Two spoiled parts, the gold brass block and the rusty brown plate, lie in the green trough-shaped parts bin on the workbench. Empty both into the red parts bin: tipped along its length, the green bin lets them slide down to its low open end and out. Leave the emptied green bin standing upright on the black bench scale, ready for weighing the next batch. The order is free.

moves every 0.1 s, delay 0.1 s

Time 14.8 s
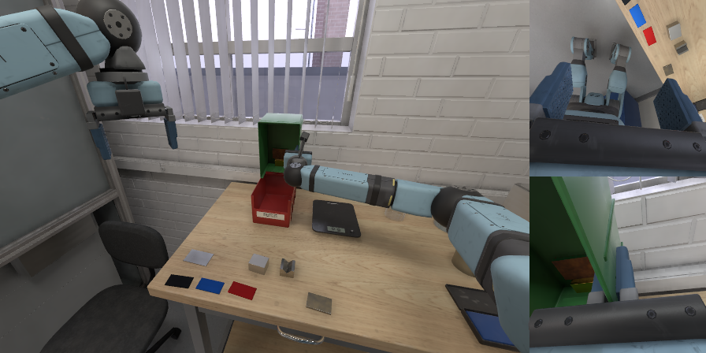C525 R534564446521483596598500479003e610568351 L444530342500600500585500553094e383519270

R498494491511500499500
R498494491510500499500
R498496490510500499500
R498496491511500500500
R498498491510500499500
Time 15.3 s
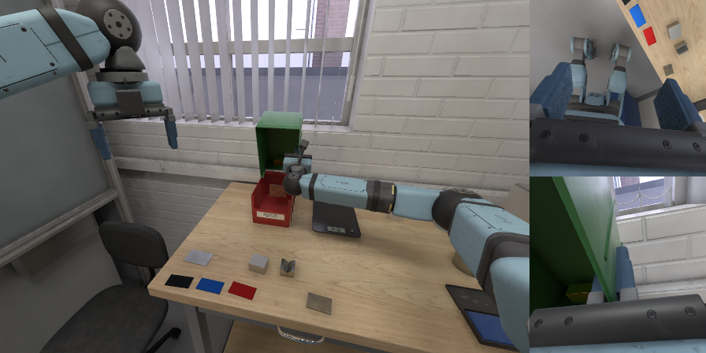C525 R533562441520463591598500479003e610570350 L444530342500600500585500553094e383520271

R498498492509500499500
R498499493508500499500e500499500
R499499494507500499500
R500499496
hold
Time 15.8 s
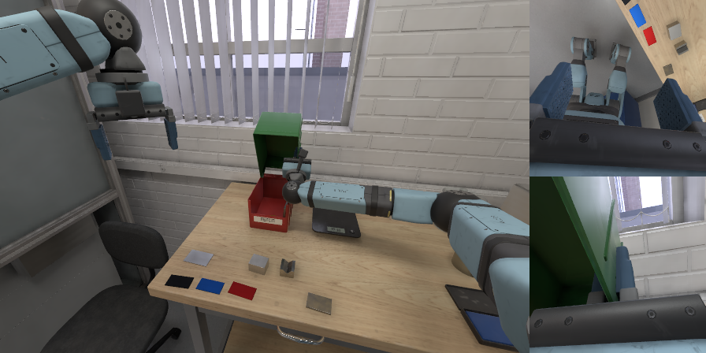C525 R532562438519453586598500479003e610570350 L444530342500600500585500553094e383520271

hold
hold
hold
hold
R500498500501500500500
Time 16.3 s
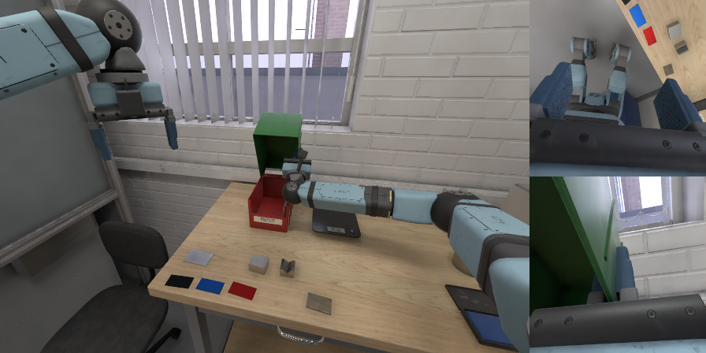C525 R532562438519453586598500479003e610570350 L444530342500600500585500553094e383520271

hold
hold
hold
hold
R501498504495500502500
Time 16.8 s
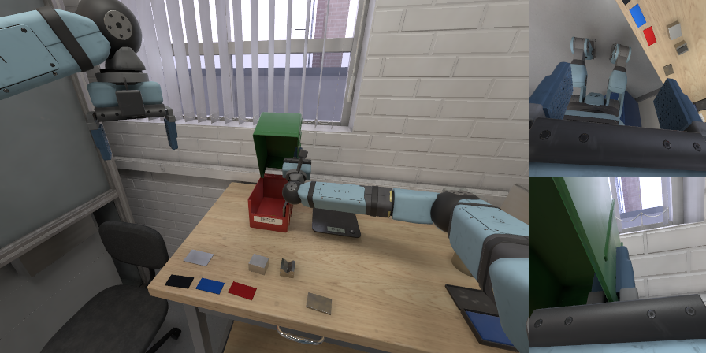C525 R532562438518453586598499479003e610570350 L444530342500600500585500553094e383520271

R502498509490500503500
R503498512487500504500
R504500514485500504500
R504501515484500505500
R504501516484500506500
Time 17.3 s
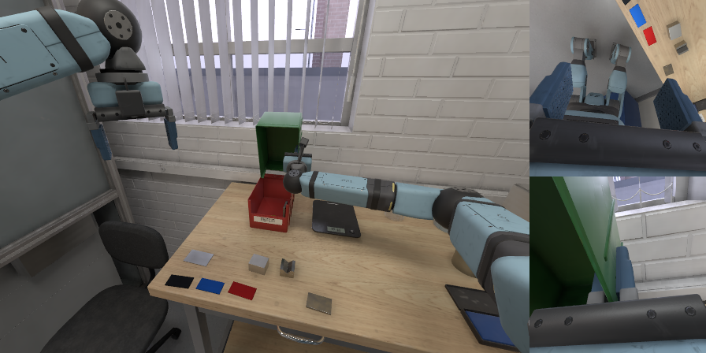C525 R534563446521483596598499478003e610568351 L444530342500600500585500553094e383520271

R503501515484500505500
R503500514483500505500
R503497512483499505500
R503494509484499505500
R502493505484500505500
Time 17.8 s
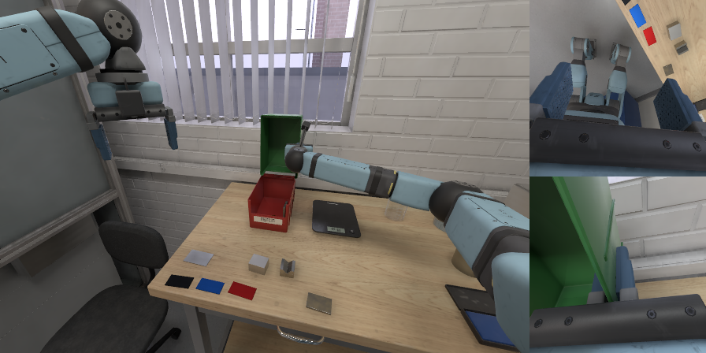C525 R536563453521514597598500479003e609564352 L444530342500600500585500553094e383520271

R501493502483500505500
R500494499483500505500
R500495496484500505500
R503496490484500505500
R507498486484501505500
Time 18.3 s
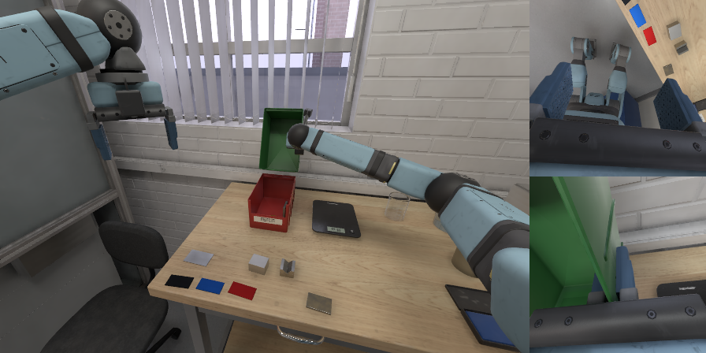C525 R536561451518548586598500479003e607560354 L444530342500600500585500553094e384520271

R513499485483501505500
R520501486483500505500
R527503487483500505500
R532505487483501505500
R536506488483501505500
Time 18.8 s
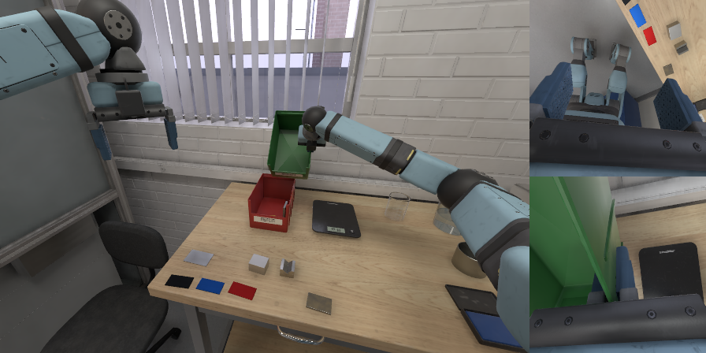C525 R548562444513576564598501478003e614557351 L444530342500600500585500553094e383520271

R538507488483500505500e521493488
R540508489484500505500e522491487
R542511489484501505500e519496488
R542515489483501504500e517499488
R540520489482501504500e515498489
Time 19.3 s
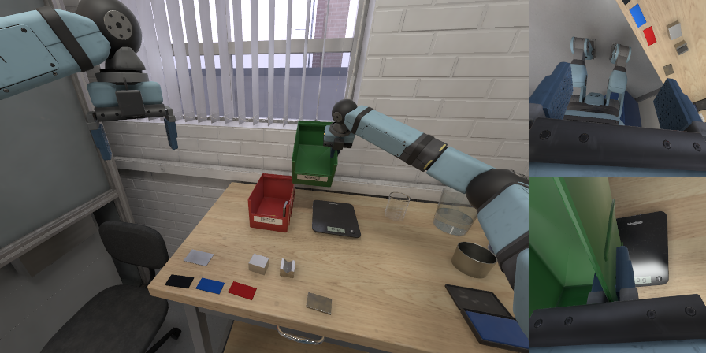C525 R572570436505595532598502478003e624554344 L444530342500600500585500553094e383520271

R537526488483501505500e514499490
R534531487484500505500
R530537487485500504500
R525540488487501503500
R517540491492501502500
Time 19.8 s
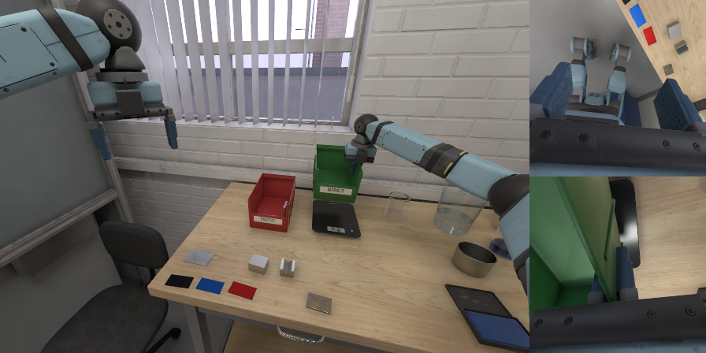C525 R588590430498600503597502477003e631556339 L444530342500600500585500553094e383520271

R509537495496500501500
R503531498
R500525499500500501500
R500520499
R500516500
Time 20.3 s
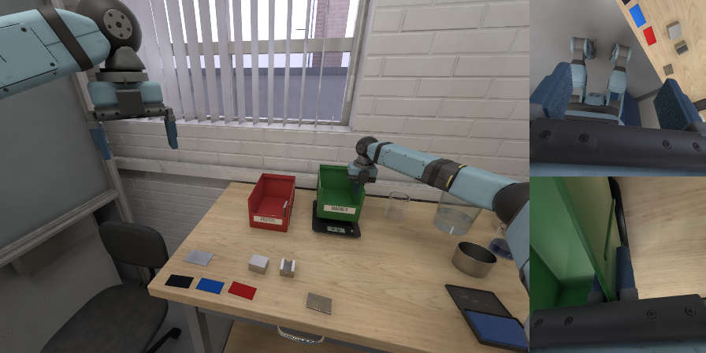C525 R590604429498600501597502477003e632559337 L444530342500600500585500553094e383520271

R500513500
R499509500
R499504500
R500501499
hold
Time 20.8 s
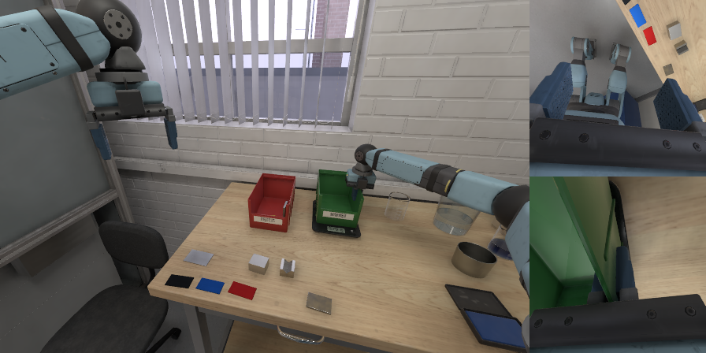C525 R590609429498600502597502477003e632560337 L444530342500600500585500553094e384520271

hold
R500502500499500500530
hold
hold
hold
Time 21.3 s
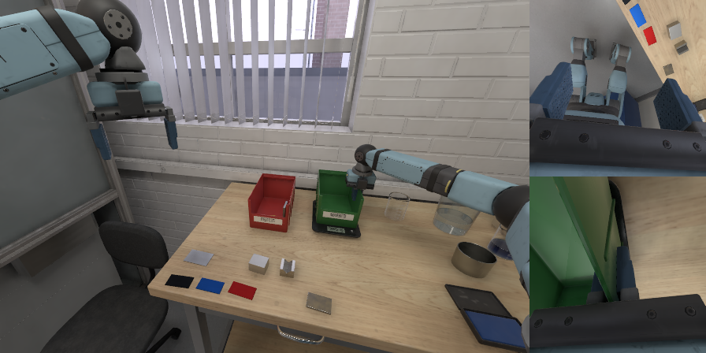C525 R590609429498600501597502477033e632560337 L444530342500600500585500553094e384520271

R500501500
hold
R500498500
R500487500
R500472500
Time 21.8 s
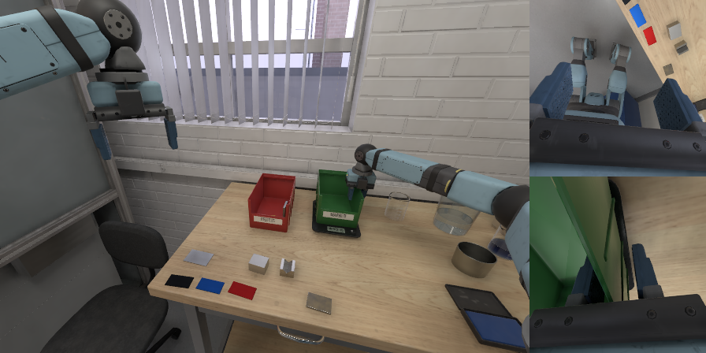C525 R590605429498600501597502477033e632559337 L444530342500600500585500553094e383520271

R500459500
R500452498e500489502
R499451491e504487498
R497454483e508488494
R497462478e510489492
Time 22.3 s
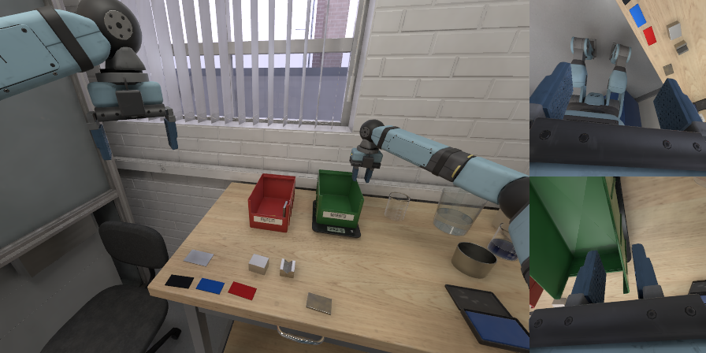C525 R589582425498600501597502477033e634554336 L444530342500600500585500553094e383520271

R497471479e510491491
R498484487
hold
hold
hold
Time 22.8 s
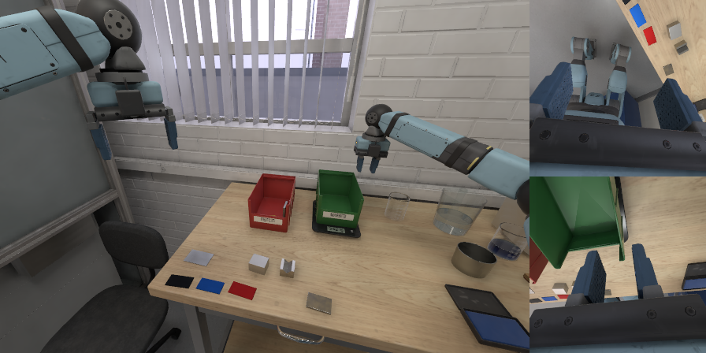C525 R588574419498600501597502477033e637551333 L444530342500600500585500553094e383520271

hold
hold
hold
hold
R500500500
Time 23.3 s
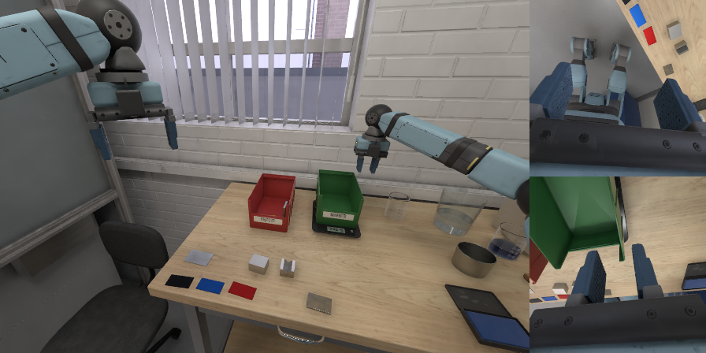C525 R588574419498600501597502477033e637551334 L444530342500600500585500553094e383520271

hold
hold
hold
hold
